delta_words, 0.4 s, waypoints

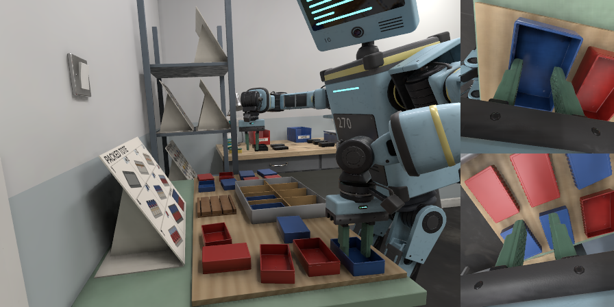R 90 170 1177, 0 100 0, -100 0 5, 29. L 250 309 530, 0 100 0, -100 0 -9, 36. Base. Camera 344, -1 16 99, 100 5 0

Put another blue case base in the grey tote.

R right 0 L up 6 open 9 B500500500
